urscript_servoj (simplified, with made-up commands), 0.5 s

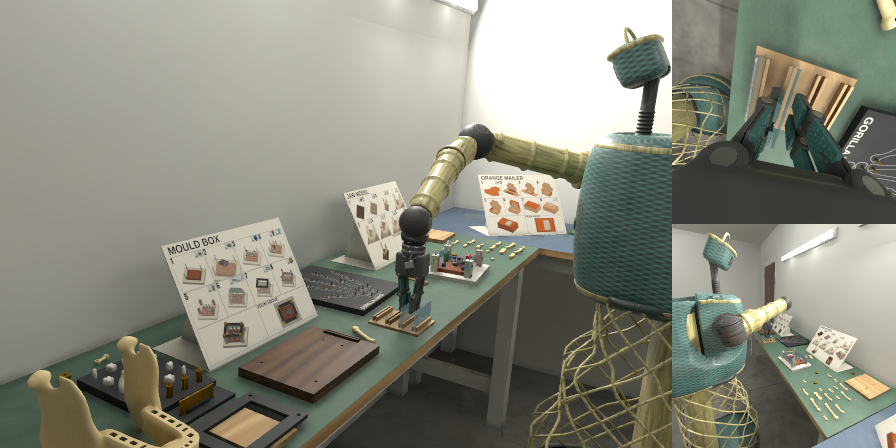R joints 106 -21 63 73 -64 -65 5, 599 435 923, -1 0 -100, 99 -17 0, 16. Torso joints 684. Base. Camera 244 1921 1487, 36 -91 -22, -93 -37 4
servoj([1.8465, -0.3728, 1.1029, 1.2768, -1.1146, -1.1307, 0.0819])
rq_move(219)
set_torso([0.684])
set_base([0.000, 0.000, 0.0000])

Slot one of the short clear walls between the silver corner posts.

rq_move(255)
